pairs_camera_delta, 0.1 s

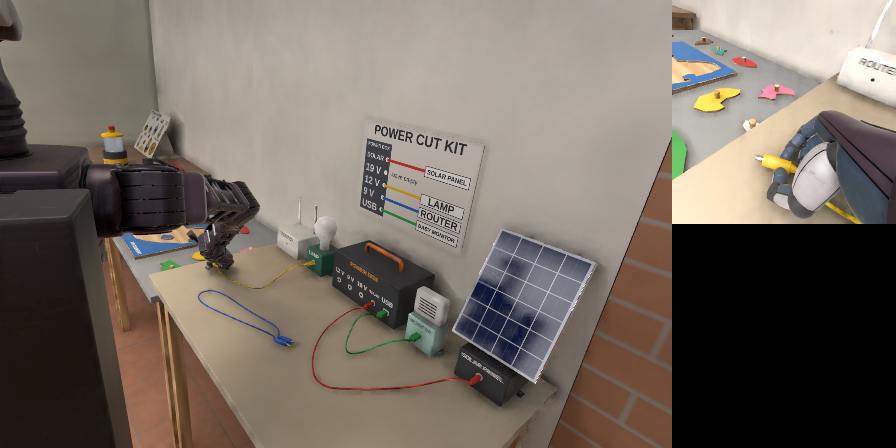R -403 141 1261, -51 67 54, 52 -26 81, 2, tips 14 28 90, 15 49 92, 6 36 57, -8 34 51, -18 33 46. Base. Camera 639, 8 -92 -37

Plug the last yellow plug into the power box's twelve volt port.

position x=+3 y=-27 z=-10 rotation rx=+0.0 ry=+0.0 rz=-0.1 grip=-2 thumb thumb_x=+0 thumb_y=+3 thumb_z=-1 index index_x=+0 index_y=-2 index_z=-1 middle middle_x=+0 middle_y=+1 middle_z=-1 ring ring_x=+0 ring_y=+1 ring_z=-1 little little_x=+0 little_y=+1 little_z=-1 | base forward=+0 left=+0 turn_left=+0.0
